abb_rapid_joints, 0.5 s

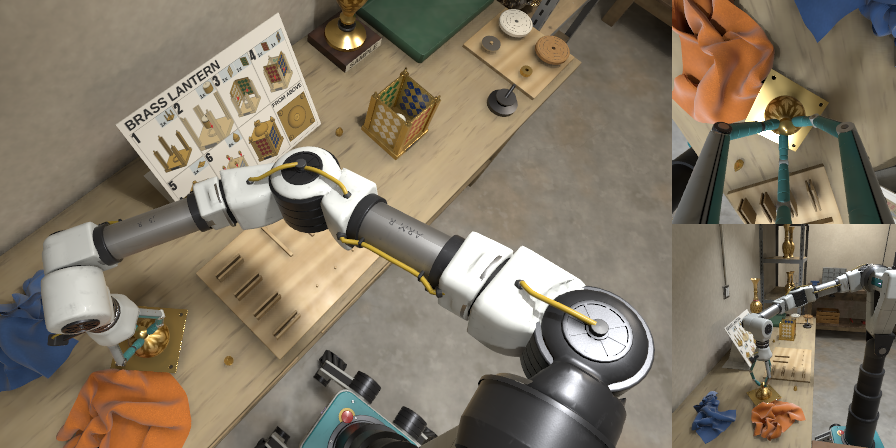R joints 72 7 -89 63 -106 81 -66, 551 96 860, -1 0 -100, 54 -84 0, 19, tips 0 -13 198, 17 10 199, -12 7 199. Torso joints 449. Base. Camera 231 21 1808, 16 -34 -93, -80 -60 9
MoveAbsJ [72.1,6.8,-89.1,62.7,-105.5,80.8,-66.0], vmax, fine, tool0;
g_MoveTo 18.9;
Set_thumb [0.0,-13.5,198.4];
Set_index [17.2,10.1,199.0];
Set_middle [-12.5,6.5,198.6];
Set_torso [449.3];
Set_base [0.0,0.0,0.0];

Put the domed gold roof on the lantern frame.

MoveAbsJ [72.9,5.0,-89.7,54.7,-103.9,79.2,-93.7], vmax, fine, tool0;
g_MoveTo 23.5;
Set_thumb [0.0,11.3,188.5];
Set_index [-16.9,-10.9,182.0];
Set_middle [20.5,-10.5,181.7];
Set_base [0.0,-0.1,0.0];
